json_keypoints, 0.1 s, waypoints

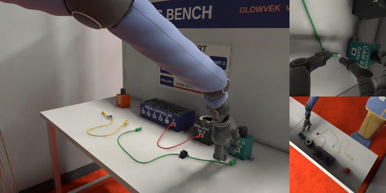R 814 -751 62, 52 8 -85, 85 3 52, 68, tips 0 -28 177, 15 110 167, -15 14 178. Base. Camera 35 -1150 518, 63 73 -28, 76 -65 1
{"arm": {"points": [752.4, -760.5, 163.8, 776.7, -751.9, 38.7, 851.8, -749.1, 84.4], "thumb": [0.0, -28.4, 176.8], "index": [15.2, 109.7, 166.8], "middle": [-15.2, 14.5, 178.2]}, "base": [0.0, 0.0, 0.000]}

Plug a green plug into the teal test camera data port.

{"arm": {"points": [728.0, -774.3, 142.8, 783.1, -735.5, 32.7, 842.5, -787.8, 84.8], "index": [15.2, 124.1, 157.3], "middle": [-15.2, 14.7, 178.3]}, "base": [0.0, -0.1, -0.001]}
